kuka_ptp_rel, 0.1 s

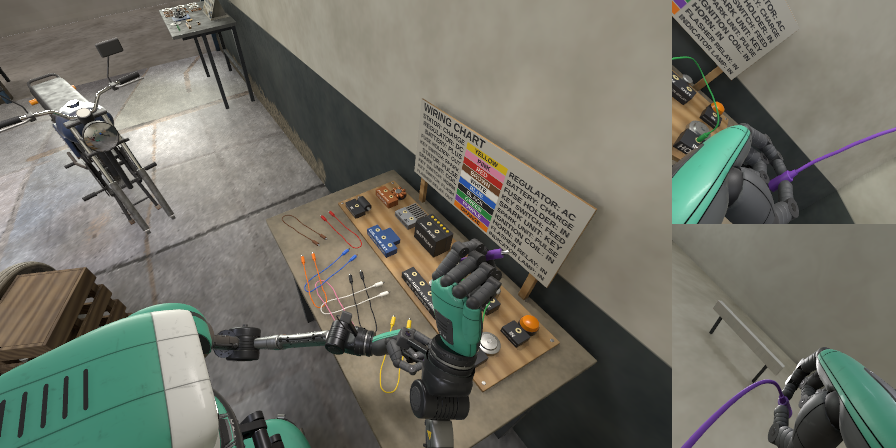R joints 103 50 -68 105 -62 -34 103, 588 -107 610, 90 17 39, -43 37 82, 1, tips 19 34 107, 18 56 108, 7 45 63, -10 43 56, -22 42 51. L joints 31 12 -32 112 28 -27 90, 551 -89 220, 17 -98 9, -99 -17 0, 0, tips 18 -35 106, 19 -56 107, 7 -45 63, -10 -43 56, -22 -41 51. Torso joints 205. Base. Camera 294 -289 984, 26 64 -72, 89 -45 -8

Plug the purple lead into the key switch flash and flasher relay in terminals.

R: PTP_REL {A1 0.29, A2 -0.49, A3 0.21, A4 -1.11, A5 -2.46, A6 0.80, A7 1.55}
R: GRIP(0.0)
L: PTP_REL {A1 0.05, A2 0.06, A3 -0.02, A4 -0.03, A5 0.02, A6 0.04, A7 0.04}
L: GRIP(0.4)
